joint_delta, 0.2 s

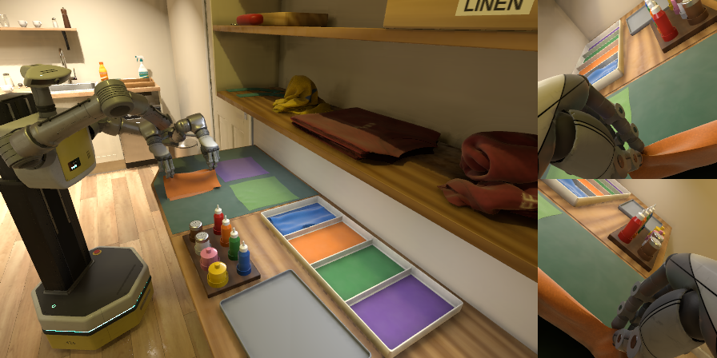R joints 120 19 -104 98 -88 97 -32, 510 10 98, 11 -14 -98, 59 -79 18, 0, tips 18 47 133, 25 60 135, 7 57 134, -12 46 60. L joints 50 42 -32 112 61 -72 13, 681 108 99, 12 -14 -98, -65 73 -18, 0, tips 18 -47 133, 26 -59 135, 6 -56 134, -11 -46 60. Torso joints 580. Base. Camera 982 -1160 699, -2 89 -46, 100 3 2

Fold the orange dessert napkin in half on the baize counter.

R491480505493503495517500t501512495i499494498m499494497r500500500 L486513500507510498489500t501489495i498507497m500505497r500500500
